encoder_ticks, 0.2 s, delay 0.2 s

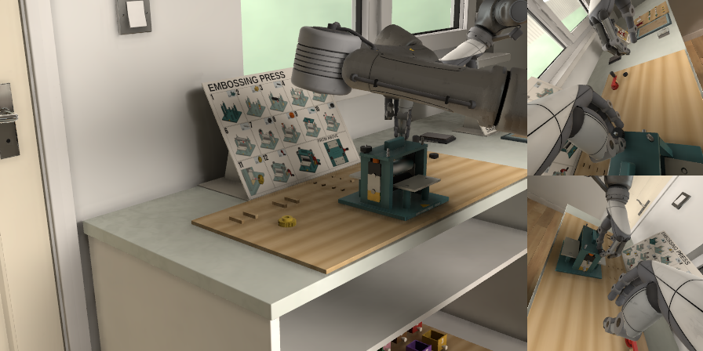R joints 88 87 -74 123 112 -51 -7, 566 -253 957, 0 0 -100, 50 86 0, 28, tips 15 29 134, 26 73 135, 7 73 135, -11 43 71. L joints 93 46 -80 118 73 -53 43, 584 -50 911, 0 1 -100, -56 83 1, 15, tips 16 -35 133, 26 -65 135, 6 -67 134, -11 -45 62. Torso joints 556. Base. Camera -283 1229 1281, 69 -67 -29, -70 -71 -3
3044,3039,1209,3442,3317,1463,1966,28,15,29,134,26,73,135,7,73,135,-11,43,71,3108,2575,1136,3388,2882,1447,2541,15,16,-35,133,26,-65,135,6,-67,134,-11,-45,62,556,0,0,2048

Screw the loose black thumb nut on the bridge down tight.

3044,3039,1210,3440,3319,1462,1965,28,15,29,134,26,73,135,7,73,135,-11,43,71,3058,2515,1277,3181,3335,1348,1728,0,17,-53,127,24,-57,132,6,-60,131,-12,-46,60,555,0,0,2048
